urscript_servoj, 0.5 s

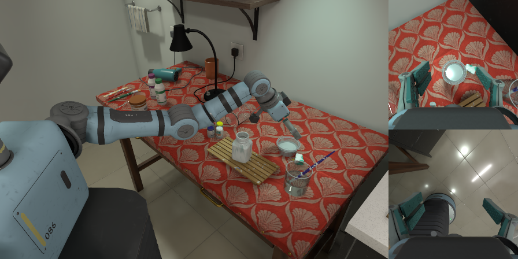R joints 70 0 45 0 -115 0, 553 -212 67, 0 0 -100, 0 -100 0, 120. L joints 69 21 47 5 -81 -2, 648 431 120, 55 21 -81, 26 -96 -7, 98. Torso joints 189. Camera 417 -304 651, -10 80 -59, 99 7 -7
servoj([1.2152, -0.0004, 0.7918, -0.0006, -2.0083, 0.0004]) # right
rq_move(0) # right
servoj([1.1983, 0.3647, 0.8181, 0.0928, -1.4075, -0.0418]) # left
rq_move(47) # left
set_torso([0.189])

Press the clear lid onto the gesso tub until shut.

servoj([1.3120, 0.3616, 0.7806, 0.0653, -1.4831, -0.0630]) # left
